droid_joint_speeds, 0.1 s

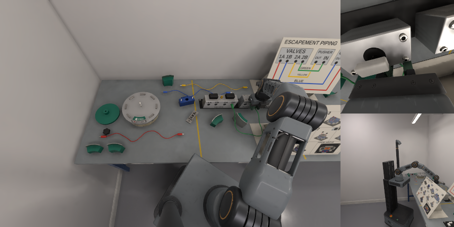R joints -6 60 68 -12 49 -22, 654 32 56, 10 -14 -98, 58 -80 18, 24. Torso joints 573. Base. Head 35 60. Camera -5 205 734, 41 29 -87, 57 -82 0

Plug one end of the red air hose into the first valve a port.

[-0.02, -0.02, 0.00, 0.00, 0.04, 0.01, 0.60, 0.000, 0.000, 0.000, 0.00, 0.00, 0.00]
